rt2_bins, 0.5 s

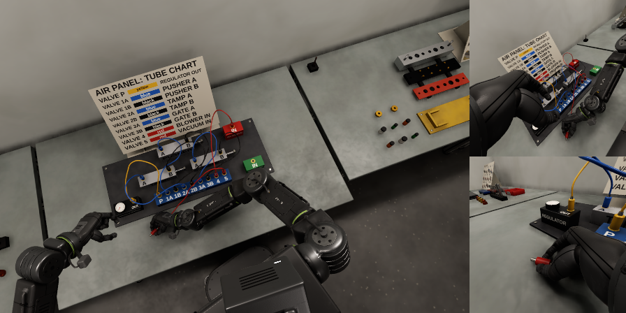R 452 189 11, -12 69 -71, 98 20 3, 4, tips 15 27 104, 13 48 105, 6 37 55, -8 34 50, -18 34 45. L 430 218 380, -24 -34 -91, -82 58 0, 13, tips 13 -21 104, 13 -58 105, 5 -36 63, -8 -34 55, -18 -33 51. Base. Camera 157 -1 1220, 29 -19 -94, -56 -83 -1

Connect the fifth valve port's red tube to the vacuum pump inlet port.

0 103 99 208 129 129 177 255 128 128 128 128 128 128 128 129 127 128 129 128 128 129 128 128 128 128 128 128 128 211 128 128 128 128 128 128 128 128 128 128 128 128 128 128 128 128 128 128
